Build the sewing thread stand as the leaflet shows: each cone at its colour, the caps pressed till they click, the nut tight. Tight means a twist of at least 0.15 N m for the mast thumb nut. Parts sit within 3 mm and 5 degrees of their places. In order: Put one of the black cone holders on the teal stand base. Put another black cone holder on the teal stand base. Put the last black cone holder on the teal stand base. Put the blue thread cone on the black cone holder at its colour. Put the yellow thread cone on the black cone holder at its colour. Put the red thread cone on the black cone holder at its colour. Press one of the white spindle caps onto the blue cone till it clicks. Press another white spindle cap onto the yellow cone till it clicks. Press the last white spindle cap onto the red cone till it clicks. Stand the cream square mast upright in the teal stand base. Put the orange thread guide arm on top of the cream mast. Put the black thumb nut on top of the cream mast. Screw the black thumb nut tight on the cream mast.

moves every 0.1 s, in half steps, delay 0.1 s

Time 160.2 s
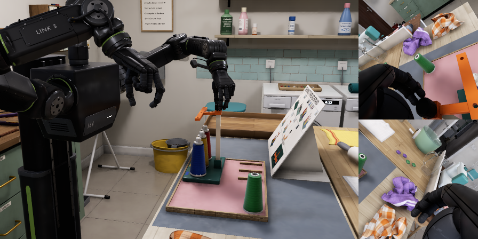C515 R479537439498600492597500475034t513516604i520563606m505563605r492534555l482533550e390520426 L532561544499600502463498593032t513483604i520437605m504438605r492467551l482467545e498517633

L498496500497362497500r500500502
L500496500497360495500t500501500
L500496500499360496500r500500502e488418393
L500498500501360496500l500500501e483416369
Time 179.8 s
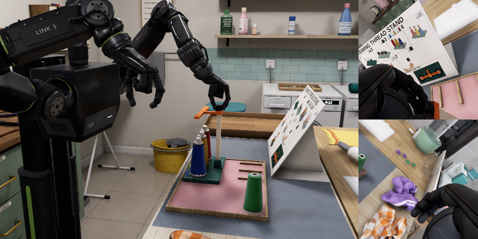C515 R479537439498600493597500475034t513516604i520563606m505563605r492534555l482533550e390520426 L532562543500600501402500479014t514473604i520445605m504447605r492467550l482466545e486487604

L499498504500560500500r500499498l500499498e533554577
L497498503500558500500e531558574
L497498503500558500500e526560569
L499498504498558502500
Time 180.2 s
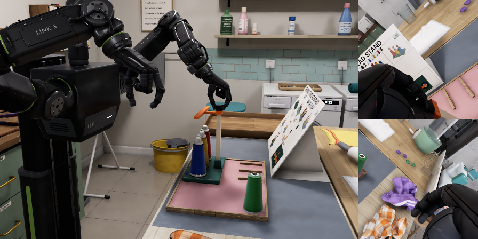C515 R479537439498600493597500475034t513516604i520563606m505563605r492534555l482533550e390520426 L532562543500600501401500514014t515473604i520445605m504448604r492466548l482465543e491496617

L497498503498560502500t499470485r500499499
L497498503500558502500
L497498503500546500500
L498498502500534500500t496470485i498520492m501512494r499499499
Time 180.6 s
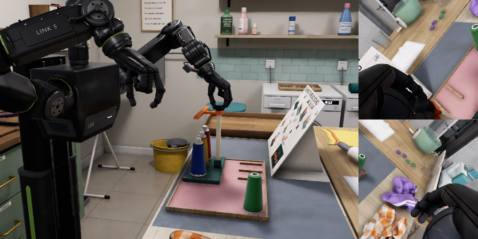C515 R479537439498600493597500475034t513516604i520563606m505563605r492534555l482533550e390520426 L532562544500600501412500547013t517473604i520444605m503449604r492465547l482465543e494504627

L496498501498526502500
L496496501500522502500
L496496501500520502500
L496498501500520500500t493471485i494518493
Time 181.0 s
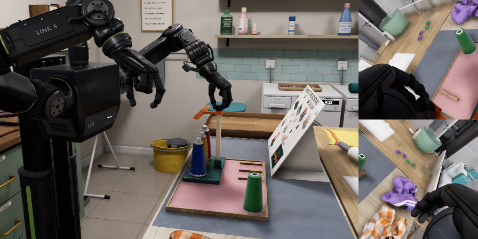C515 R479537439498600493597500475034t513516604i520563606m505563605r492534555l482533550e390520426 L532562544500600501420500560012t518472604i523446605m503449604r491464547l482465543e494508631

L498498502500498500500
hold
hold
Lt493472486i497520492m502513494
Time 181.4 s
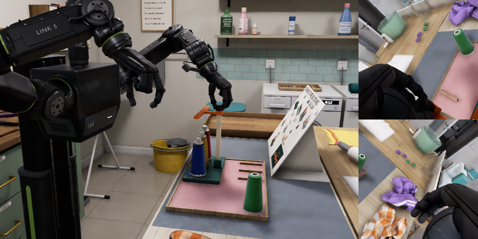C515 R479537439498600493597500475034t513516604i520563606m505563605r492534555l482533550e390520426 L532562544501600501421500561013t516472604i520445605m503449604r491464547l482465543e494509631

hold
Lt494475488i497517493m501512494
L496498501500496500500t496489496i498507498m500505498
L496498501500490500500t499500500i499500500m499500500
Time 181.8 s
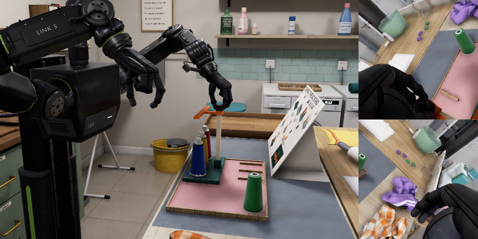C515 R479537439498600493597500475034t513516604i520563606m505563605r492534555l482533550e390520426 L532562544501600501420500560013t516472604i521445605m504448605r491464547l482465543e494508631

L496498501500478500500t500501500i499499500m500499500
L498498502498468502500t500501500i499498500m500498500
L500498502498470500500t500501500i500498500m500498500
L500498502t500504500i500496500m500496500r500500501
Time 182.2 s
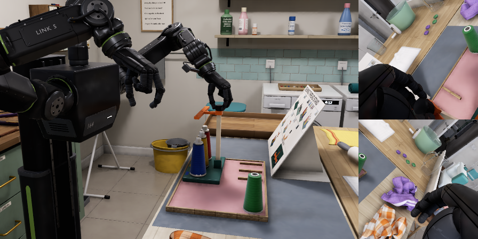C515 R479537439498600493597500475034t513516604i520563606m505563605r492534555l482533550e390520426 L532562544500600501413500549019t516475604i520442606m503446605r491464547l482465543e494507629

Lt498511500i500492500m501490500l501502502
Lt497509500i499494500m501492500r500501505l500501504
Li499498500m502495500r500501503l500501503
Lt498497500i500503499m502501500r500501507l500500505
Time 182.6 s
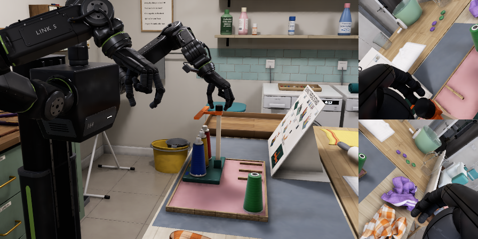C515 R479537439498600493597500475034t513516605i520563606m505563605r492534555l482533550e390520426 L532562544501600500410501544035t514484604i520435606m504437605r491465550l482467546e494506628

L498500500500498500500t499490500i500509499m501508500
L498500498500496500500t499488500i500512500m500511500
L498500498500494500500t500490500i500511500m500511500
L498500498500494500500t500498500i500499500m500501500
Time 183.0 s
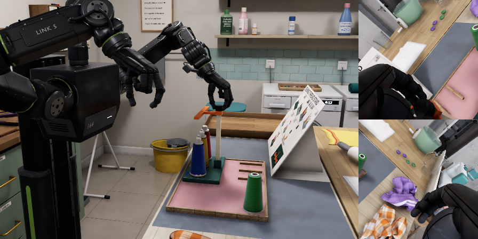C515 R479537439498600493597500475034t513516604i520563606m505563605r492534555l482533550e390520426 L532562543501600501410500543018t513476605i520444606m505446605r491466556l482467550e494505627

L505500497t501493498i499500499m500500499r500500498l501500499e501492486
L515502495500496500500t501488495i499503498m500502497l501500498
L515502497500496500500t501490496i499505498r500500497
L508504500500496500500t501489497i499509498m500507498l501500498
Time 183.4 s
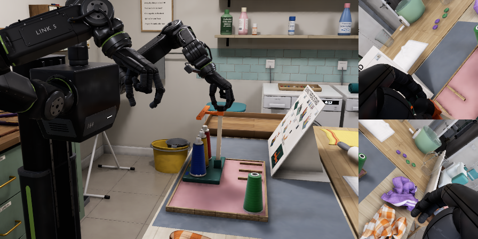C515 R479537439498600493597500475034t513516604i520563606m505563605r492534555l482533550e390520426 L533562542501600501408500540016t513473604i520443605m505446604r491466554l482467548e495504625

L497502503500490500500i499507499m500505499r500500498l500500498
L489502504500484500500t501487497r500500498l500500498
L487502503500480500500r500500498l500500498
L491502504500480500500t501490497i500505499
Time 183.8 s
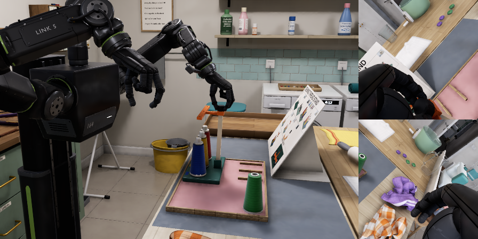C515 R479537439498600493597500475034t513516604i520563606m505563605r492534555l482533550e390520426 L533562542500600501406500534016t512474604i520444605m506447604r491466551l482467546e495504624

L495502503500482500500t501496499i500502500m500502500l501500500
L497500503500488500500t501501500i499500500m500501500r500500501l500500501
L497500503500490500500t501501500i499499500m500499500
L498500502500492500500t501502500i500498500m500498500
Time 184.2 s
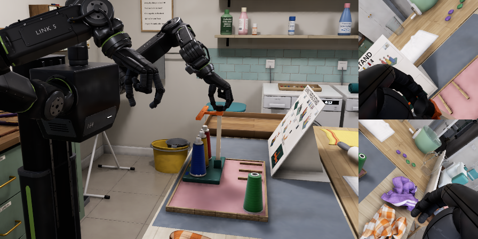C515 R479537439498600493597500475034t513516604i520563606m505563605r492534555l482533550e390520426 L532562543500600501403500525018t512475604i520444605m506446605r492466551l482467546e495502622

Lt501502500i500497500m500497500
Lt501505500i500495500m500495500
Lt500509500i500492500m500491500r500500502l500500501
L499498504t500508500i500494500m500492500l501501502
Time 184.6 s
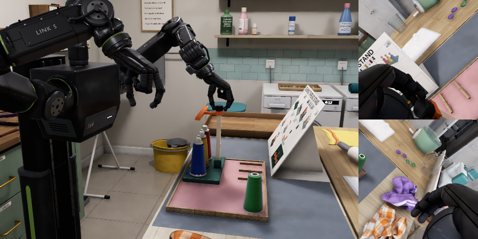C515 R479537439498600493597500475034t513516604i520563606m505563605r492534555l482533550e390520426 L532562542500600501402500522026t513479604i519439605m506442605r492466552l482467546e495502621

Lt500506500l501501502
Lr500500502l501501502
Lm500499500
Ll500500501
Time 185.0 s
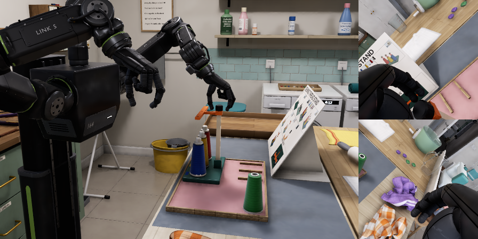C515 R479537439498600493597500475034t513516604i520563606m505563605r492534555l482533550e390520426 L532562543500600501402500522039t513486604i520435605m506435605r492466554l482468549e495502621

Lr500500501
Lt500494500i500506500m500505500l500499501
L497498503500496500500t500488500i500511500m500511500
L497498505500494500500i500512500m500512500
L497498505500494500500t500490500i500506500m500511500
L502500500500494500500t500497500i500506500m500505500
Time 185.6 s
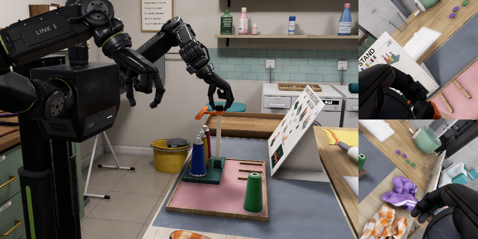C515 R479537439498600493597500475034t513516604i520563606m505563605r492534555l482533550e390520426 L532562543500600501402500520021t513477604i520444606m506444605r492466556l482467550e494502621

L511500496t500499499i500503499m499500499
L515502495500496500500t501493497i500505498m499502498r500500498l500500499
L511504496498496500500t502487496i499505498m499504498l500500498
L500502500498494500500t502487496i499506498r500500497l501500498
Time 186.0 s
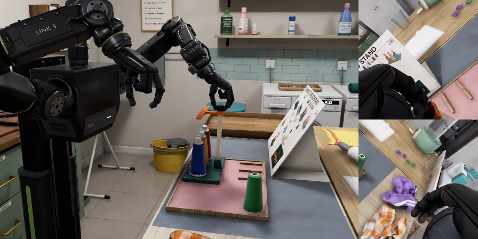C515 R479537439498600493597500475034t513516604i520563606m505563605r492534555l482533550e390520426 L534562542500600501402500518018t512477604i520447605m505447605r492466555l482467550e495501619

L491502504498490498500m500503499l501500498
L487500505500486498500r500500498l501500498e492486488
L489500504500484500500t502488497r500500498l500500498
L493500503500486500500t501494499i499503499m500502499r500500499l500500499
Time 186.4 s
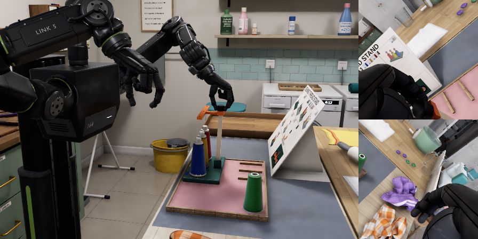C515 R479537439498600493597500475034t513516604i520563606m505563605r492534555l482533550e390520426 L533562542501600500401501512016t512476603i520447605m505447605r492466552l483467547e495501618

L495500503500488500500t500501500i500501500m500501500r500500501l500500501
L497500503500490500500i500499500m500499500
L499498504500492500500t501501500i500498500
Lt501501500i500497500m500497500
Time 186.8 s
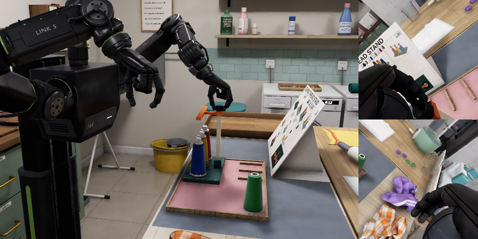C515 R479537439498600493597500475034t513516604i520563606m505563605r492534555l482533550e390520426 L532562542501600500400501505019t511478604i520447605m505447605r492467552l482467547e494499616

Lt501502500i500497500m500497500
Lt501509500i500490500m500490500r500500501l500500501
Lt501509500m500490500r500500502
Ll500500501
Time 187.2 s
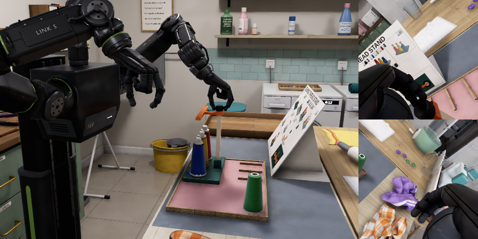C515 R479537439498600493597500475034t513516604i520563606m505563605r492534555l482533550e390520426 L533562543500600500400500503027t512481604i520441605m505442605r492467553l482467548e494499616

Lt500502501l500500501
Lm500499501r500500501l500500501
hold
L498496502
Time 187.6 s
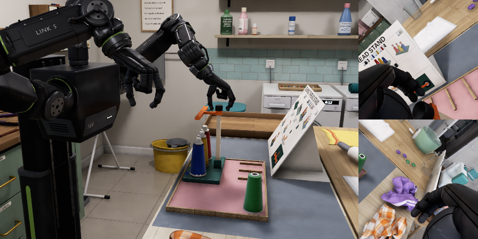C515 R479537439498600493597500475034t513516604i520563606m505563605r492534555l482533550e390520426 L533562543501600500400501503040t512487605i520435605m505434605r492467555l482467549e494499616

L498482502
L495462503
L486438507e474472509
L471426512e455456509
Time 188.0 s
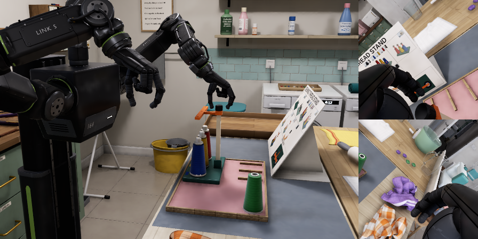C515 R479537439498600493597500475034t513516604i520563606m505563605r492534555l482533550e390520426 L533560543501600501400501503040t512487605i520435605m505434606r492467555l482467550e494498616

L453428518e450456516
L442442522
L448460522
L459474518
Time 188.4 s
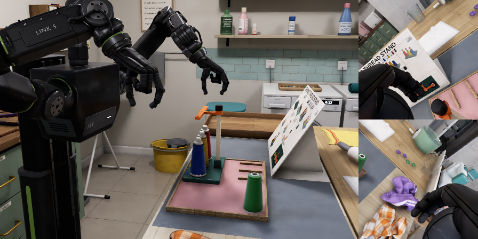C515 R479537439498600493597500475034t513516604i520563606m505563605r492534555l482533550e390520426 L526548545501600500400501503040t512487605i520435605m505434606r492467555l482467550e486492620

hold
hold
L495498503
hold
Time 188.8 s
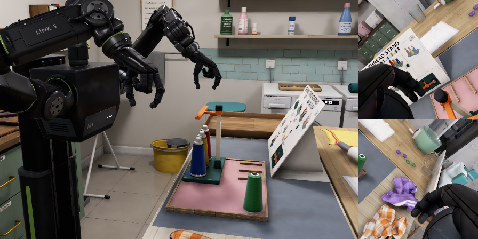C515 R479537439498600493597500475034t513516604i520563606m505563605r492534555l482533550e390520426 L521545547501600500400501503040t512487605i520435605m505434606r492467555l482467550e483491622

hold
hold
hold
hold
